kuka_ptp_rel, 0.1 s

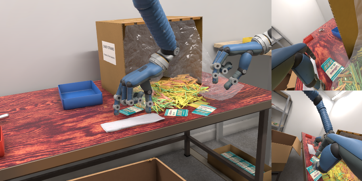R joints 71 43 74 115 16 7 -121, 498 65 145, 4 49 -87, 38 80 47, 15, tips 26 46 198, 28 104 200, 11 70 119, -19 64 106. L joints 92 25 44 84 73 84 -25, 672 411 36, 0 14 -99, -4 -99 -14, 85, tips 26 1 198, 27 -151 200, 11 -70 120, -19 -65 106. Torso joints 342. Camera -400 870 473, 87 -39 -29, -42 -90 -6

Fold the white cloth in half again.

R: GRIP(14.8)
L: PTP_REL {A1 0.06, A2 0.04, A3 -0.03, A4 0.47, A5 -0.03, A6 0.11, A7 0.39}
L: GRIP(84.9)
